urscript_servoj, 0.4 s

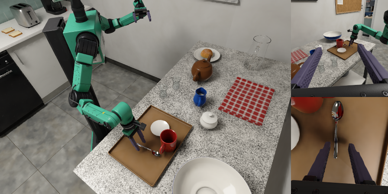R joints -27 28 62 99 -141 87 -4, 258 -565 38, 23 -22 -95, -69 -73 1, 40. L joints 17 47 -4 101 -47 81 -65, 394 116 361, -1 -100 -7, -100 1 5, 80. Torso joints 830. Camera 282 -1018 845, 4 69 -72, 99 -15 -8
servoj([-0.4777, 0.4802, 1.0897, 1.7226, -2.4562, 1.5196, -0.0662]) # right
rq_move(127) # right
servoj([0.2977, 0.8277, -0.0677, 1.7668, -0.8188, 1.4196, -1.1305]) # left
rq_move(0) # left
set_torso([0.830])

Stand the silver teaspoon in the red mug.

servoj([-0.4472, 0.4965, 1.0369, 1.6431, -2.4509, 1.4568, -0.1248]) # right
rq_move(166) # right
servoj([0.2963, 0.8280, -0.0664, 1.7681, -0.8184, 1.4198, -1.1305]) # left
